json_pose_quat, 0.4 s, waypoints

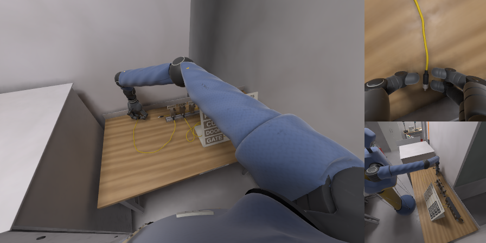R 915 128 5, 0 -1 -100, 50 87 -1, 24, tips 0 -24 158, 15 22 160, -15 22 160. Base. Head -15 48. Camera 135 -22 770, 64 -17 -75, -26 -97 0
{"arm": {"position": [0.915, 0.128, 0.005], "rotation": [0.002, 0.257, 0.966, -0.004], "gripper": 0.024, "thumb": [0.000, -0.024, 0.158], "index": [0.015, 0.022, 0.160], "middle": [-0.015, 0.022, 0.160]}, "base": [0.000, 0.000, 0.000], "head": [-0.262, 0.839]}

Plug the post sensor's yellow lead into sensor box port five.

{"arm": {"position": [0.915, 0.129, 0.000], "rotation": [0.003, 0.257, 0.966, -0.003]}}
